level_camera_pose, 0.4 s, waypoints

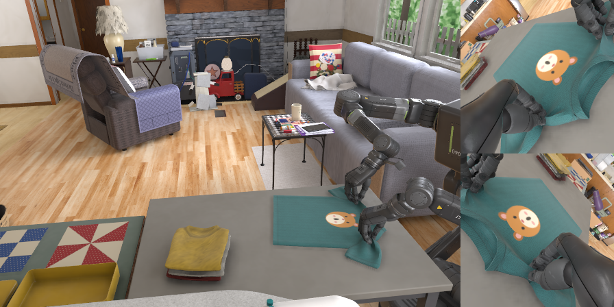R 439 726 1108, 0 100 0, -96 0 -27, 0, tips 15 39 126, 21 52 126, 4 53 126, -13 47 121, -28 49 109. L 416 726 900, 1 100 0, 88 0 -48, 0, tips 15 -42 126, 22 -52 126, 3 -50 126, -12 -47 122, -28 -49 109. Base. Camera 1547, -2 42 91, 100 4 0
R610682527500600500404500473000t500500500i500500500m500500500r500500500l500500500 L604682475501600500588500452000t500500500i500500500m500500500r500500500l500500500 B500500500

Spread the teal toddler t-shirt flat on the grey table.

R609674527500600500404500472000t505542477i498475488m501488493r500501500 L604674475500600500588500453000t505459478i496526488m502511494l500499500
